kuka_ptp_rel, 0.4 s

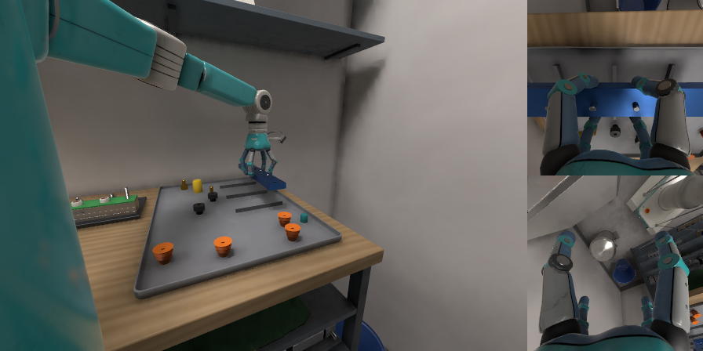R joints 86 53 -69 103 -83 92 158, 448 -179 1046, 0 0 -100, 0 100 0, 126, tips 0 -73 123, 72 0 123, 0 72 123, -72 0 123. L joints 79 71 -93 54 110 -76 113, 527 565 959, 0 0 -100, 47 -88 0, 64, tips 0 39 123, 39 0 123, 0 -39 123, -39 0 123. Torso joints 476. Base. Head 50 15. Camera 137 72 1118, 62 74 -26, 77 -64 0

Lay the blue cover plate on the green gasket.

L: PTP_REL {A1 0.03, A2 0.43, A3 0.01, A4 0.68, A5 -0.09, A6 0.06, A7 0.25}
L: GRIP(49.1)
